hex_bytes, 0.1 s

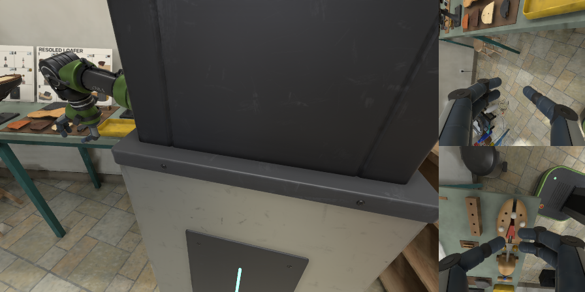R 109 348 768, -15 99 1, 13 3 -99, 18, tips 0 -18 130, 12 17 131, -12 17 130. L -458 357 577, -59 79 18, 80 60 4, 36, tips 0 27 145, 12 -25 146, -12 -26 146. Base. Camera 1265, 1 56 83, 100 -2 0

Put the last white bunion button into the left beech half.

80E8068997F585F79DDC3800800800800800800800800800800800800800800800B78800800800800800800800800800800800800
